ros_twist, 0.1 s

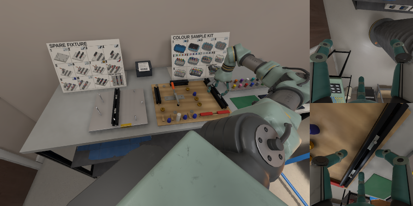R 225 -720 44, -1 0 -100, -56 -83 0, 77, tips 0 -47 147, 41 23 146, -41 23 146. L 307 331 324, 0 0 -100, 0 -100 0, 142, tips 0 82 147, 71 -41 147, -71 -41 147. Base. Head -43 49. Camera 80 -55 552, 48 -45 -75, -68 -74 0

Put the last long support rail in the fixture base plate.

right_twist: {linear: {x: 0.000, y: -0.005, z: -0.022}, angular: {x: 0.00, y: 0.00, z: 0.00}}
right_gripper: {position: 0.078}
right_thumb: {thumb_x: 0.000, thumb_y: 0.000, thumb_z: 0.000}
right_index: {index_x: 0.000, index_y: 0.000, index_z: 0.000}
right_middle: {middle_x: 0.000, middle_y: 0.000, middle_z: 0.000}
left_twist: {linear: {x: 0.000, y: 0.000, z: 0.000}, angular: {x: 0.00, y: 0.00, z: 0.00}}
left_gripper: {position: 0.142}
left_thumb: {thumb_x: 0.000, thumb_y: 0.000, thumb_z: 0.000}
left_index: {index_x: 0.000, index_y: 0.000, index_z: 0.000}
left_middle: {middle_x: 0.000, middle_y: 0.000, middle_z: 0.000}
cmd_vel: {linear: {x: 0.000, y: 0.000}, angular: {z: 0.00}}
head: {pan: 0.00, tilt: 0.00}
